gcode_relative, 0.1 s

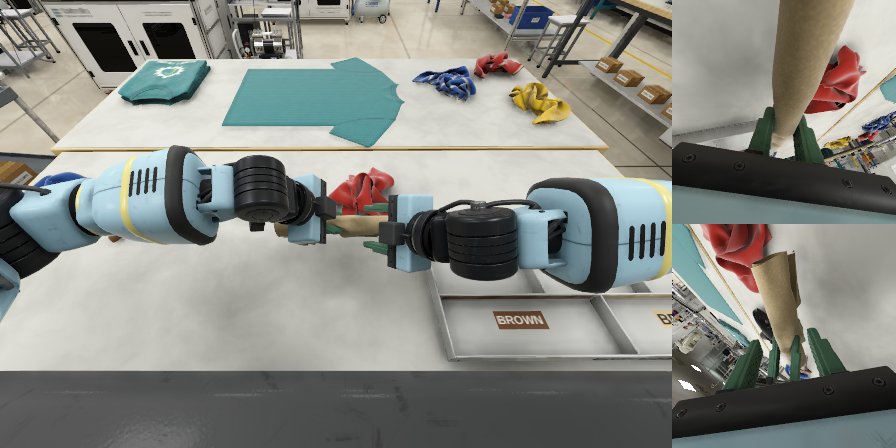R 453 -65 978, 60 48 -64, -73 0 -68, 55. L 489 3 946, 37 -47 -80, 91 0 42, 23. Base. Head 0 52. Camera 162 0 1360, 62 0 -79, 0 -100 0

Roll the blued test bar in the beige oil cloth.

T1 G91 G1 X2.9 Y0.0 Z2.4 A-0.2 B3.6 C0.0 S55.3
T2 G91 G1 X-0.9 Y0.0 Z0.0 A0.1 B-3.5 C-0.2 S13.6
